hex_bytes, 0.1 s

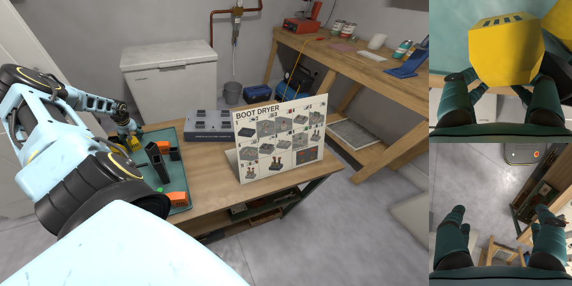R 415 288 -9, 0 100 0, -74 0 67, 112, tips 19 -66 131, 19 66 131, -19 66 131, -19 -66 131. L -417 575 558, -12 97 23, -88 0 -48, 34, tips 19 25 131, 19 -26 131, -19 -25 131, -19 25 131. Base. Head 42 48. Camera 602, 0 75 67, 100 0 0

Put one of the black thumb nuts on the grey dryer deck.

800800800800800800000800800800800800800800800800800800800800800800800800800BEB8007C18008008458038008517FF8007C47FB800800800800800
